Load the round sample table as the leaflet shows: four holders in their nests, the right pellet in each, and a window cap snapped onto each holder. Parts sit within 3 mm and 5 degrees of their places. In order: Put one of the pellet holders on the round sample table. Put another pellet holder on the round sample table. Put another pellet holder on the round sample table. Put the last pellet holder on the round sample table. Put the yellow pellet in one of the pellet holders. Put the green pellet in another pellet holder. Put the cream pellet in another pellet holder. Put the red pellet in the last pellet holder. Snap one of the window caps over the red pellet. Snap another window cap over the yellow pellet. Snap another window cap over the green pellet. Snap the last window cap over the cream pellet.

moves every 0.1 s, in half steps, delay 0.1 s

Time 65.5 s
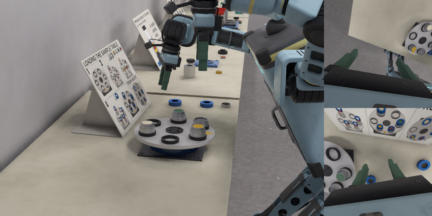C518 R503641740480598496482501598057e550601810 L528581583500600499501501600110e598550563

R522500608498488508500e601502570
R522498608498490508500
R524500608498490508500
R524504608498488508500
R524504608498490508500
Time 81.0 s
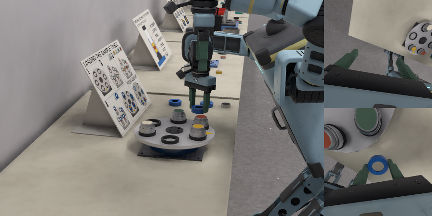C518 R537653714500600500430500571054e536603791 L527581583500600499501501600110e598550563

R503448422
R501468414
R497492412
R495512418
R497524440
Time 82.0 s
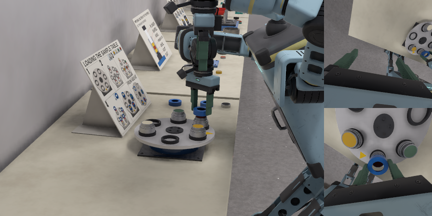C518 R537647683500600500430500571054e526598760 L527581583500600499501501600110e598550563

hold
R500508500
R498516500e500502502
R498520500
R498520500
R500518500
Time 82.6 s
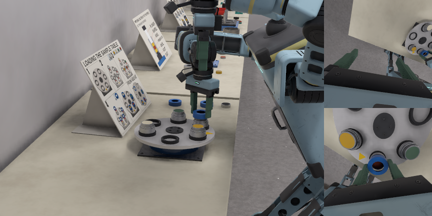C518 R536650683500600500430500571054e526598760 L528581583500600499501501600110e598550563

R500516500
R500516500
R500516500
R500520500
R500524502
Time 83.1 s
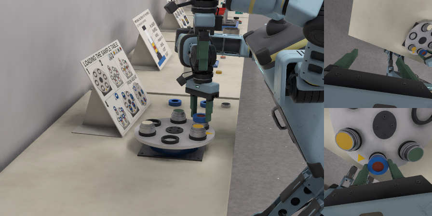C518 R537653683500600500430500571054e526600760 L528581583500600499501501600110e598550563

R500524502
hold
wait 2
R500512502
R500506502502500498514
R500504502
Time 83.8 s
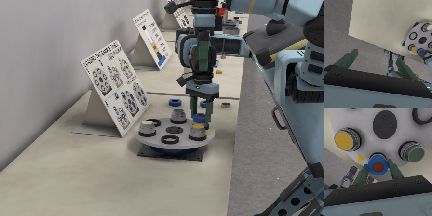C518 R537653683500600500430500571054e526601760 L528581583500600499501501600110e598550563

R500502502
hold
R500492498
R500470498
R500446502
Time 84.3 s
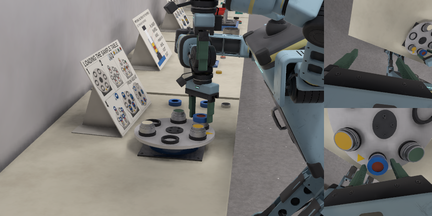C518 R537652683500600500430500571068e526601760 L528581583500600499501501600110e598550563

R502440518
R505448538500500500504
R507462566502500498500e513478562
R509478590502500496500e521488582
R510494602504500496500e526502596
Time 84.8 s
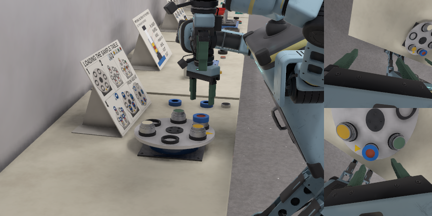C518 R538639693501600501430500571072e528594767 L527582583500600499501501600110e598550563

R510506606504500496500e534510601
R508514604504500496500
R508520604504500496500
R510524604506500494500
R510526604506500494500
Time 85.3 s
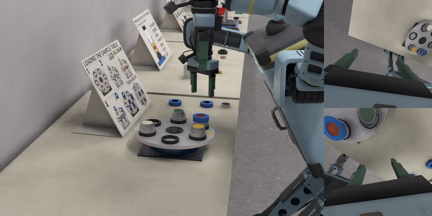C518 R540642722504600504430500571072e538597794 L527581583500600499501501600110e598550563

R510528602506500496500
R512528602506500496500
R514528602504500496500e589514577
R514528602504502496500e597510574
R514530602506502496500
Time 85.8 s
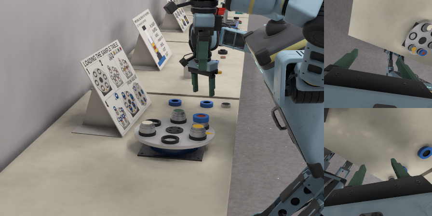C518 R543650749508599507430501571072e558603817 L527581583500600499501501600110e598550563

R516530602506500496500
R518530600504500496500
R518530600504500496500
R518532596
R517532590
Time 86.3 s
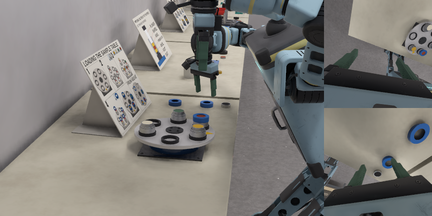C518 R548658777512599511430501572072e586606831 L528581583500600499501501600110e598550563

R513528570502500500500
R507522548
R502512522502500500500
R500504506
hold
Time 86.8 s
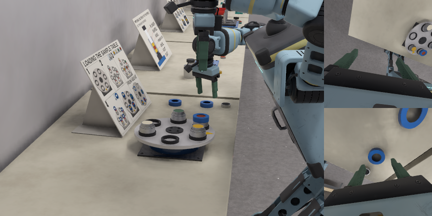C518 R550663790512599512430500572072e603605834 L528581583500600499501501600110e598550563

R500500500
R500502500
R498518496
R498534494
R498542494
R498540498
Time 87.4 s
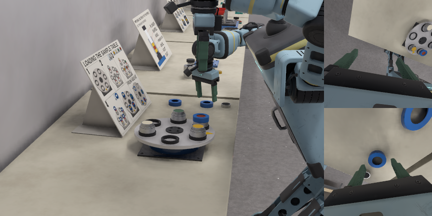C518 R550668789512599512430500572072e601606834 L527581583500600499501501600110e598550563

R500528500
R500514500500500500460
R500504498500500500460
R500502498500500500460
R500502500500500500460
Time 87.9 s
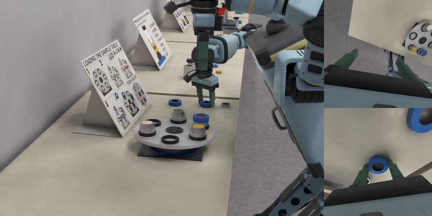C518 R550674789512598512430500572054e600607834 L528581583500600499501501600110e598550563

R500502500500500500490
R500502500500500500490
R500502500500500500490
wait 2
R500476500
R500450496
R498446474500504500500
R493458448500508500500
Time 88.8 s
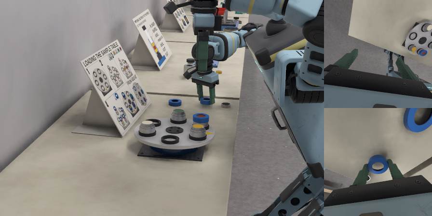C518 R550668789512599512430500572054e601606834 L527581583500600499501501600110e598550563

R487466420500514498500e418502487
R486470400500518498500e394496476
R484470392500520500500e387496466
R484468392500522500500
R486466392498524500500
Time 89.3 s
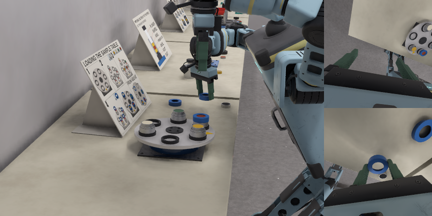C518 R547659767514598511440499580054e578606828 L527582583500600499501501600110e598550563

R486466390498526500500
R484466390498528500500
R484468390498528498500e407476416
R486470390498528500500
R486474390500528500500
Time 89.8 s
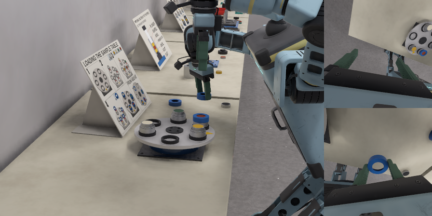C518 R543650738516598507461500592054e550603809 L527581583500600499501501600110e598550563

R486478388500526500500
R486478388498526500500
R486480388498528500500
R486484388498526500500e462476399
R486486388498524502500
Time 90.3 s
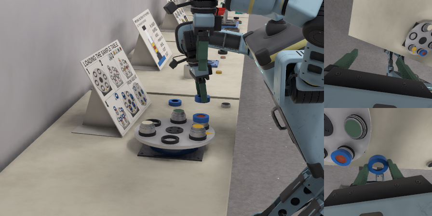C518 R539643708518598503486500599054e532598783 L527581583500600499501501600110e598550563

R486488388498524502500
R486492388500522500500
R484498388500520500500
R484508390498518502500
R486518398498514502500
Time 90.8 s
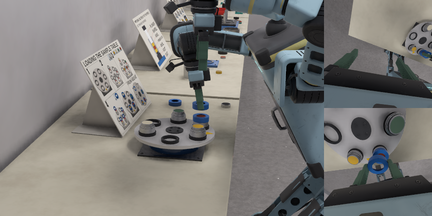C518 R536641677518598500507499600054e526594754 L527581583500600499501501600110e598550563

R489528424498508500500
R491530452e505508458
R494520478e502502480
Re500502494
hold
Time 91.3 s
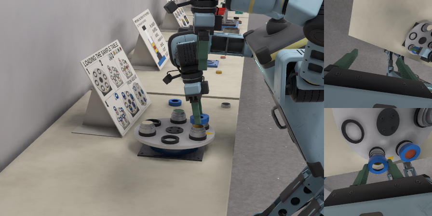C518 R533646659518598498514500599054e527595738 L527581583499600499501501600110e598549563

hold
R498508502
R496516500
R498520500
R500518500
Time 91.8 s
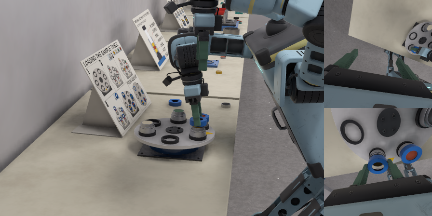C518 R533648659518598497514500599054e527597738 L528581583500600499501501600110e598550563

R500518500
R500518500
R500516500
R498516500
R498518500
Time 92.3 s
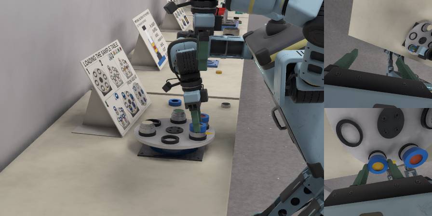C518 R533652659518598497514500599054e527600738 L528581583500600499501501600110e598550563

R498522500
R498522500
R498522500
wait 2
R498514500
R498508500500500502515
R498504500
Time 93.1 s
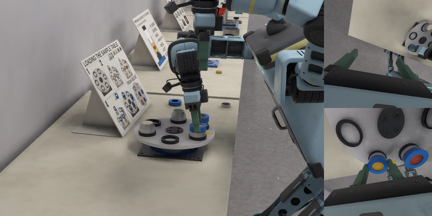C518 R533653659518598497514500599054e527600738 L528581583500600499501501600110e598550563

R500498500500500500500
R500494500
R500490500
R500470500
R500446504
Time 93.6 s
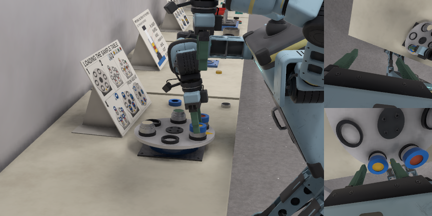C518 R533652659517599498514500599069e527600738 L528581583500600499501501600110e598550563

R498438518e502462518
R495442538500500502504
R491454566
R488468592500500502500
R486482606502500504500
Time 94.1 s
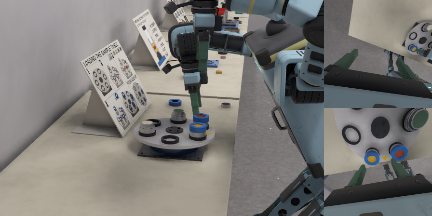C518 R532638667516599497514500599073e527592746 L528581583500600499501501600110e598550563

R484494608502500504500e508498600
R482504608502500504500e516500604
R482510608
R482514608502500504500
R482520608502500504500
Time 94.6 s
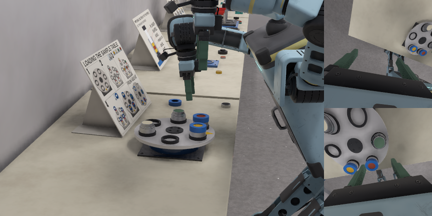C518 R527637696512599498514501599073e530592773 L528581583499600499501501600110e598549563

R482520606502500504500
R484522606502500504500
R486524606502500504500e555512591
R486524606502500504500
R486524606502500506500
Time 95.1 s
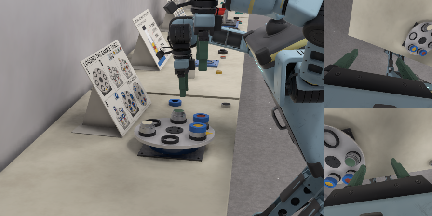C518 R523643725508600498514500599073e541597799 L527581583500600499501501600110e598550563

R488526606
R488530606502500504500
R488530606502500504500
R490532604502500504500
R492532604502500504500e573508547
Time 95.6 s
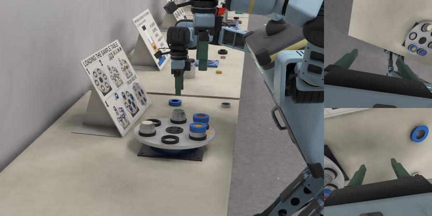C518 R519650753504600499514500599073e560603818 L527581583500600499501501600110e598550563

R492532604502500504500
R490532604500500504500
R492536600500500504500
R492536594
R495530574
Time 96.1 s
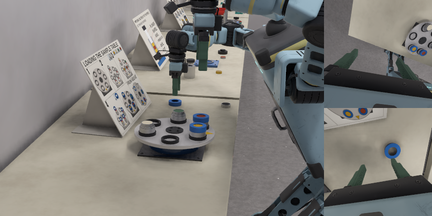C518 R517659781501600499514501599073e579606828 L528581583500600499501501600110e598550563

R495522550
R498512524
hold
R500500500
hold
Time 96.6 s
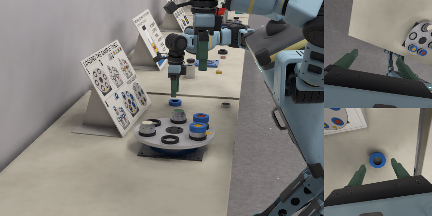C518 R516664793500600500514500599073e584607830 L528581583500600499501501600110e598550563

R500502500
R500516498
R500532498
R500542498
R500540500
R502528500
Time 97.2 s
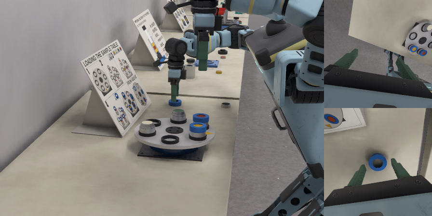C518 R516670792500600500514500599073e584608830 L528581583500600499501501600110e598550563

R500514500500500502460
R500506500500500502460
R500504500500500500460
R500502500500500500490
R500502500500500500490
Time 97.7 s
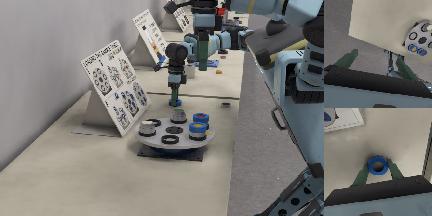C518 R516674792500600500514500599054e584609830 L528581583500600499501501600110e598550563

R500502500500500500490
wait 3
R500476500
R500452496e498480500
R500446478e492482498
R501454456
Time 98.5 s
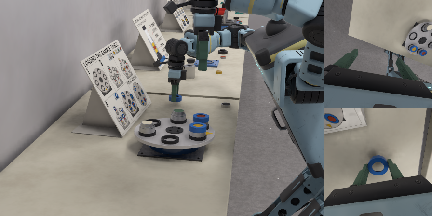C518 R516667792499600500514500599053e584607830 L527581583500600499501501600110e598550563

R503466430
R501470410
R504470402
R504468400e437488469
R504470400e433484463
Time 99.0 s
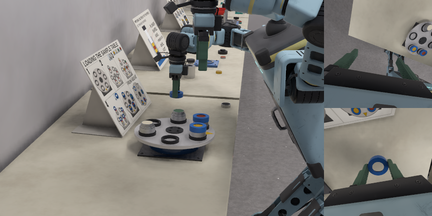C518 R517658770499600500514500599053e574606826 L527581583500600499501501600110e598550563

R504468402
R504468402
R502466402
R502466400
R502468402e433474431
